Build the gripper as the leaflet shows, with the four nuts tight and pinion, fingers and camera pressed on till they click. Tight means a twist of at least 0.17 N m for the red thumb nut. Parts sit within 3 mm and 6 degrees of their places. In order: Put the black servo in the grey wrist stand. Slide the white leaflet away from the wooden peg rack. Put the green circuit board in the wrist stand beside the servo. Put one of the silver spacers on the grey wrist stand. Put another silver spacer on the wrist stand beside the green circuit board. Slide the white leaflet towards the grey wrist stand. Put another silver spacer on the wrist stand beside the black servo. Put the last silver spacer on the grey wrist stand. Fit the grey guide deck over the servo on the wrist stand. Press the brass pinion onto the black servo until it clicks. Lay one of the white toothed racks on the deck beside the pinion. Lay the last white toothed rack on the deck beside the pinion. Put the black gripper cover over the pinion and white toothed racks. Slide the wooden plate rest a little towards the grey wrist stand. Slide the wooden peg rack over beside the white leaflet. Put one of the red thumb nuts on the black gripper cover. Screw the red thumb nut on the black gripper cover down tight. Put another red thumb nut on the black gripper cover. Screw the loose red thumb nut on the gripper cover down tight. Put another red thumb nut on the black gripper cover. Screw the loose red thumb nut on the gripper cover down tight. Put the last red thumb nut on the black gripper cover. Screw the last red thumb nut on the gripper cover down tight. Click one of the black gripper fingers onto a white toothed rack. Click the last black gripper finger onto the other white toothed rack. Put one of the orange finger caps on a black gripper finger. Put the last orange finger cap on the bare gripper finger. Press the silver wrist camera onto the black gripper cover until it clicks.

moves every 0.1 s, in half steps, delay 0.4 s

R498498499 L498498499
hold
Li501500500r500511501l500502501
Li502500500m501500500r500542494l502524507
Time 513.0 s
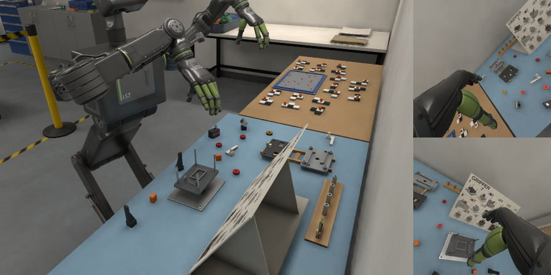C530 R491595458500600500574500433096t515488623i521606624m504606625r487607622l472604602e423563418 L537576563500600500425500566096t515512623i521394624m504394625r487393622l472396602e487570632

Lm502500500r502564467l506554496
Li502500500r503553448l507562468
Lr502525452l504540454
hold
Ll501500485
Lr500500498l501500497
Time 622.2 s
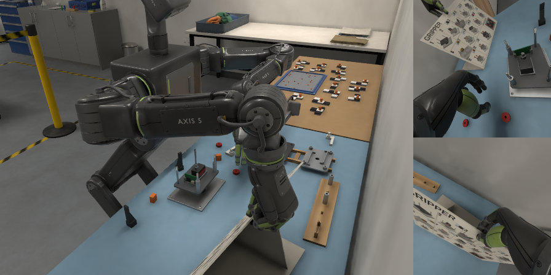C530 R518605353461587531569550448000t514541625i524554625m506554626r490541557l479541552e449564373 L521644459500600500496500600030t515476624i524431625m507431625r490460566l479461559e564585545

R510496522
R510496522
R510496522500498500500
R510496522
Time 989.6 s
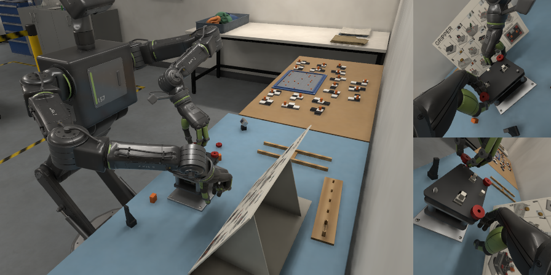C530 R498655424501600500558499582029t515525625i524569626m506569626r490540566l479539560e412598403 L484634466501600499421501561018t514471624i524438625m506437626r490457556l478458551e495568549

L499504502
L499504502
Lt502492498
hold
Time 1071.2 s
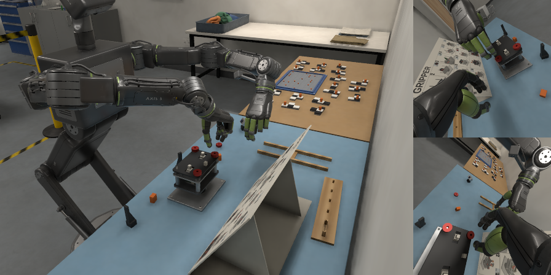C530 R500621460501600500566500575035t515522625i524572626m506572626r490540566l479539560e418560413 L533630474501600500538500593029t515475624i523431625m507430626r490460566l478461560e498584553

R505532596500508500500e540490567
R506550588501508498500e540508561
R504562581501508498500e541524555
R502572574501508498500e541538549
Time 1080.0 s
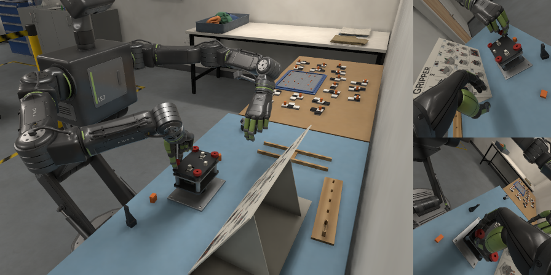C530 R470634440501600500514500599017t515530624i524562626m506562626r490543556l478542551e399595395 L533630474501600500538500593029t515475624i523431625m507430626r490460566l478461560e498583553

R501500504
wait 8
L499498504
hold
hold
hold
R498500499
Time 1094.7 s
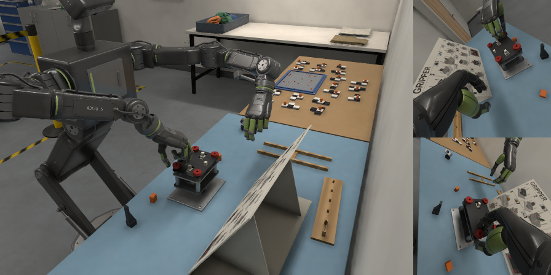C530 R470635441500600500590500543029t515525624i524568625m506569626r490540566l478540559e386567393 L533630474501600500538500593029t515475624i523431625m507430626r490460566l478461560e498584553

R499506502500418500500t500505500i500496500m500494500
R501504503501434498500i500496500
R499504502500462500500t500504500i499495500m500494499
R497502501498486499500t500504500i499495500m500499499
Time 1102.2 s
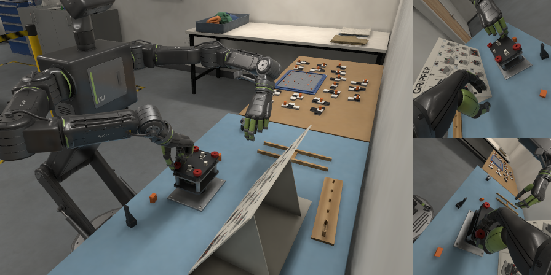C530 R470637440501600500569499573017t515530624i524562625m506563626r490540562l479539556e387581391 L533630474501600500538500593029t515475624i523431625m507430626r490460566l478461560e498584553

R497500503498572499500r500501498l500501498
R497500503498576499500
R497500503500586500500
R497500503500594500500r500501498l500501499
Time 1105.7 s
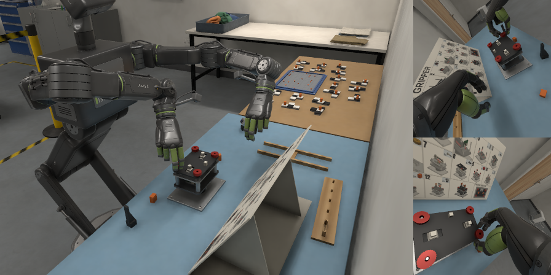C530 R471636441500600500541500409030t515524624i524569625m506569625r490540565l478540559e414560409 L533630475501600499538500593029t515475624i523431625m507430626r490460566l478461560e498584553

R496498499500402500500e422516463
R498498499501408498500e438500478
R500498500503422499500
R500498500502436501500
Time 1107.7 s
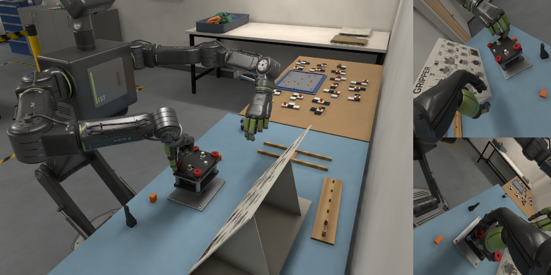C530 R470637441501600501518499598020t515527625i524562626m506563626r490540566l478540559e398587394 L533630474501600500538500593029t515475624i523431625m507430626r490460566l478461560e498584553

R497498501500582500500t502515496i499493498m500492497r500500497
R497498503500578500500i498493498r500500497l501501498e466462494
R497498503500572500500l501501498
R497498503500568500500t502514496r500500497l500500498
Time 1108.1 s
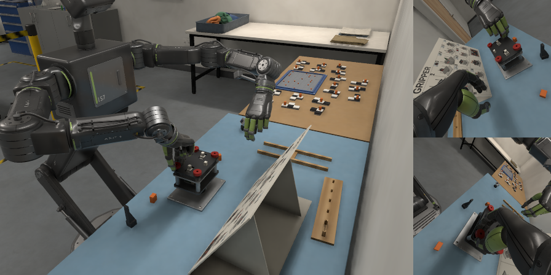C530 R470637440501600500554500584017t515531624i524562625m506563625r490540563l479540557e390583391 L533630474501600500538500592029t515475624i523431625m507430626r490460566l478461560e498584553

R497498503500568500500r500501497l500500498e498496499
R497498503500570500500
R497498503500574500500r500501498l500501498
R497498503500582500500
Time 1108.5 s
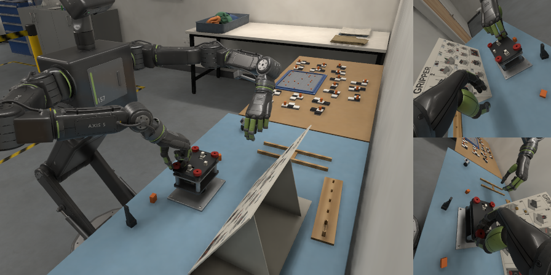C530 R470637440501600500590499543017t515531624i524563625m506563625r490540560l479540554e385576390 L533630474501600500538500593029t515475624i523431625m507430626r490460566l478461560e498584553

R499498504499590502500
R499498504497596501500t502513496r500501499l500501499
R499498504497600501500e594494542
R499498502499602502500
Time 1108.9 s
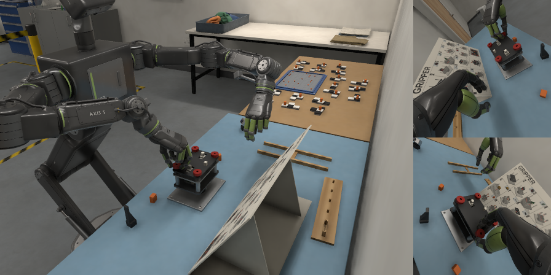C530 R470637441501600501599499488017t515531624i524563625m506564626r490541558l478541552e389577392 L533630474501600500538500593029t515475624i523431625m507430626r490460566l478461560e498584553

R499498502499602502500r499501499e589496555
R499500504499602502500e585466569
R497500503499600504500e571440573
R497498503499584504500e554438569
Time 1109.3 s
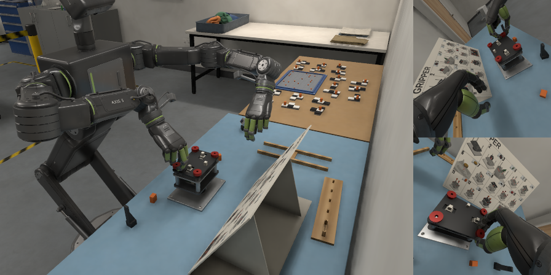C530 R470637441501600501565500424017t515531624i524563625m506563625r490542557l478542551e407576400 L533630474501600500538500593029t515475624i523431625m507430626r490460566l478461560e498584553

R497498503499562502500e536460551
R497498501499534502500
hold
hold
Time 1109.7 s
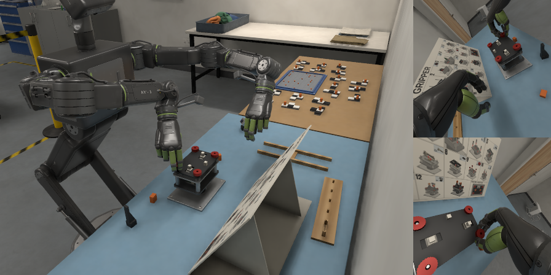C530 R471637441501600501499501400017t515531624i524563625m506563625r490542556l478542551e421566414 L533630474501600500538500593029t515475624i523431625m507430626r490460566l478461560e498584553

R497498503500500500500
hold
hold
Rt501510497i499494498m500494497
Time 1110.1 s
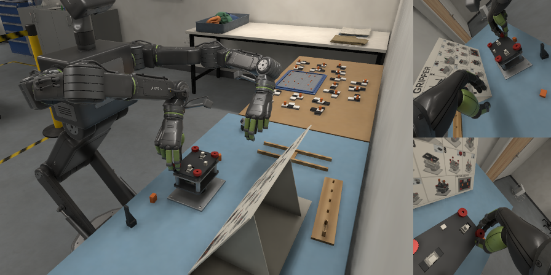C530 R471637441501600500484501401017t515531624i524563625m506563625r490542556l478542551e423564417 L533630474501600500538500593029t515475624i523431625m507430626r490460566l478461560e498584553

R497498501t500503499i500498499m500498499
Rt500499500i500501500m500501500
R497496501t500497500i500503500m500503500
Rt500495500i500505500m500505500
Rt500495500i499505500m500505500r500500503l501498503
Rm500503500r500499504l500499503
Ri500501500r500500505l501498505
Rr500500504l500499502
Rr500500504l500500502
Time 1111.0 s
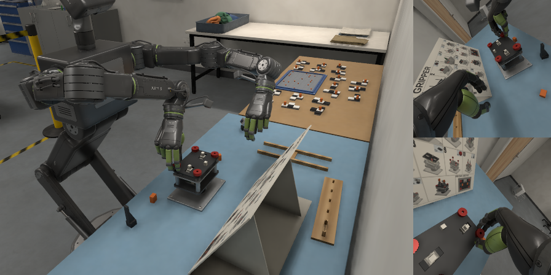C530 R471637441500600500484501401025t515527624i524567625m506567625r490542556l478542551e423564417 L533630475501600500538500593029t515475624i523431625m507430626r490460566l478461560e498584553

R498496499500496500500r500500502l500500502
R497494501500476500500r500500502
R496492501500454500500r500500502
R496492499501428498500l500500502e461482471
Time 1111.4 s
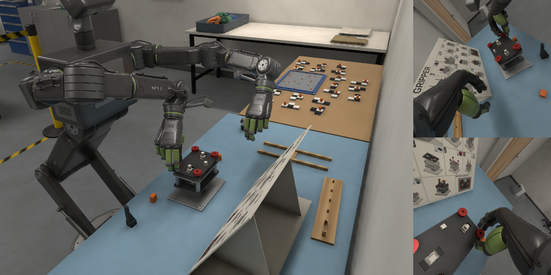C530 R471637441501600500484501401029t515525624i524569625m506569625r490542562l478540556e423564417 L533630474501600500538500593029t515475624i523431625m507430626r490460566l478461560e498584553

R496494499501408498500r500499501e444482457
R496496499500400500500r500499501l501500501
R496496499500400500500l501499501
R496498499500400500500e416508446
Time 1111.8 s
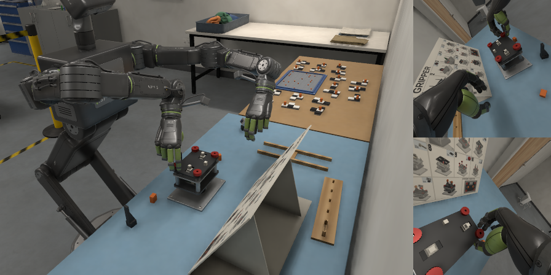C530 R471636441500600500509500400030t515525624i524569625m506569625r490542565l478540558e418561413 L533630475501600500538500593029t515475624i523431625m507430626r490460566l478461560e498584553

R496498499501400498500
R498498499501402498500e420516460
R498498499500404500500e436502476
R498498499502418501500
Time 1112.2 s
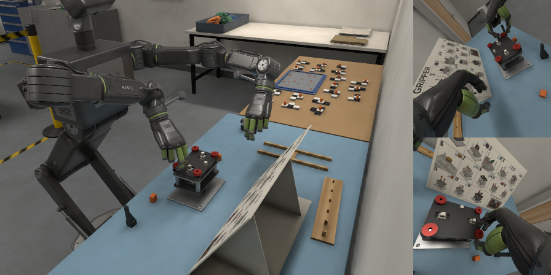C530 R470636441500600500575500434030t515525624i524569625m506569625r490541566l479539559e402561401 L533630474501600500538500593029t515475624i523431625m507430626r490460566l478461560e498584553

R500498500503432499500e475496494
R500498500503440499500
R501496498501442498500e490538486
R500498500501440498500e494570479
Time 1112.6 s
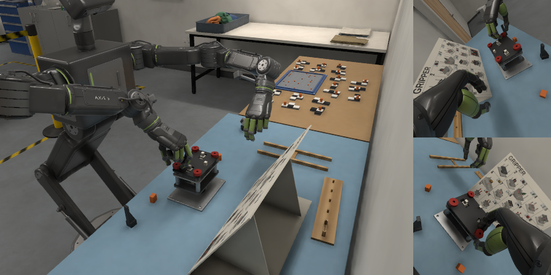C530 R470636441500600499600500501030t515525624i524569625m506569625r490541566l479539560e388562395 L533630474501600500538500593029t515475624i523431625m507430626r490460566l478461560e498584553

R498500499500438500500e505580483
R500498500500432500500e519580491
R500500500500420500500e534576500
R499504502500412500500t500504500i500495500m500495500
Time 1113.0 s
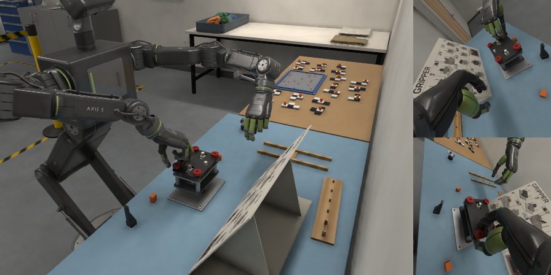C530 R470635441501600500589499546030t515525624i524569625m506569625r490541566l479539560e385569392 L533630474501600500538500593029t515475624i523431625m507430626r490460566l478461560e498584553

R499504504501422498500
R499506504501442498500t500504500i500494500m500495500
R499502502498470499500t500504500i500494500m500495500
R497500501498490499500i500494500m500495500
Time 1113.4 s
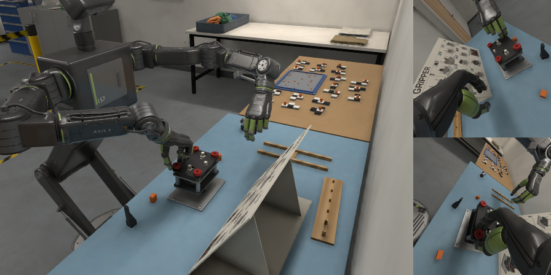C530 R470636440500600500552500586029t515525624i524569625m506569625r490541566l479539560e392584392 L533630474501600500538500593029t515475624i523431625m507430626r490460566l478461560e498584553

Rt499500500i500498500m500499500
R498500499500506500500t500505498i499497498m500498498l500500499
R498500499500526500500t501511497i498495498m500495497r500500497l501500497e483492495
R498500499500550500500t501515496i498493498m500493497
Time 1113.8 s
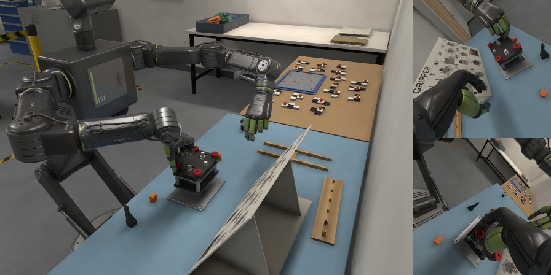C530 R470637440501600500519499598020t516528624i524563626m506564626r490541566l479539560e398587394 L533630474501600500538500593029t515475624i523431625m507430626r490460566l478461560e498584553

R497498501500570500500t502513496r500500497
R497498501500582500500r500500497l501500497e454464487
R497498501500580500500i499492497
R497498501500572500500r500500497
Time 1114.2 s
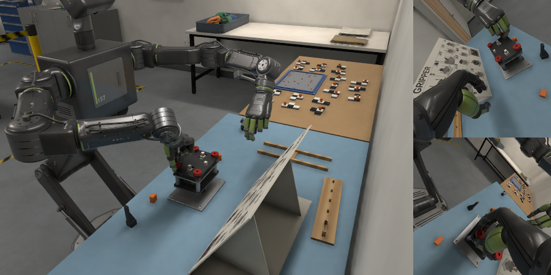C530 R470637440501600500531499595018t515530624i524562625m506563625r490541564l479539558e394585392 L533630474501600500538500593029t515475624i523431625m507430626r490460566l478461560e498584553

R497498501500568500500t501512497r500501497l500500498
R495500503500568500500e496486501
R495498503500570500500
R497498501499572502500t502512497m499492497r500501498l500501498
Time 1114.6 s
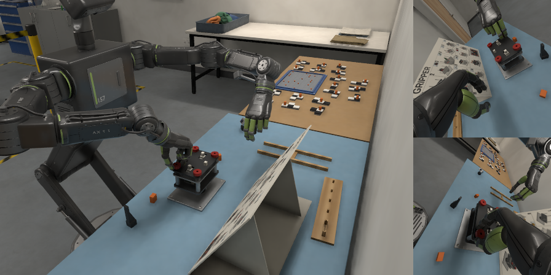C530 R470637440501600500578499562017t515530624i524562626m507563625r490540561l479539555e385578390 L533630474501600500538500593029t515475624i523431625m507430626r490460566l478461560e498584553

R497498501497578501500
R497498503498588499500
R497500503500596500500t503511497r500501498l500501499
R497498501499600502500
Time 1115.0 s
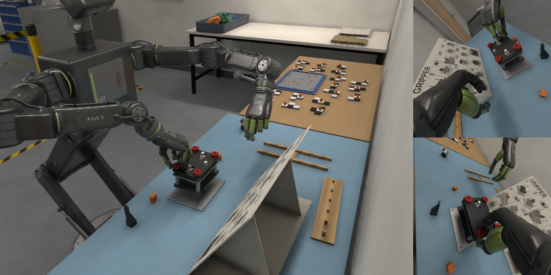C530 R470637441501600501599499515017t514531624i524562625m507564625r490541559l479539553e386575391 L533630474501600500538500593029t515475624i523431625m507430626r490460566l478461560e498584553

R499498502499602502500e596494549
R499498504499602502500
R497498503499602504500e586490561
R497500503499600504500e576458570
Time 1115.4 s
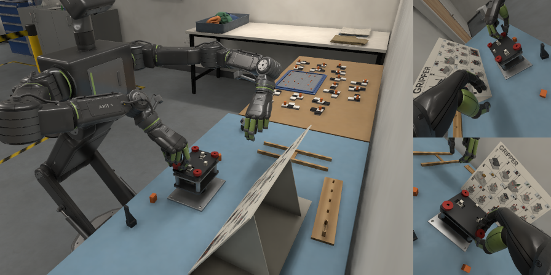C530 R470637441501600501587500450017t515531624i524562625m506563625r490542556l478541551e401576396 L533630474501600500538500593029t515475624i523431625m507430626r490460566l478461560e498584553

R497498503497588503500e560440569
R497498503497570501500e542444561
R497498503499542502500t500512497m500494498r499501500l500501500e523464539
R497498503501516503500
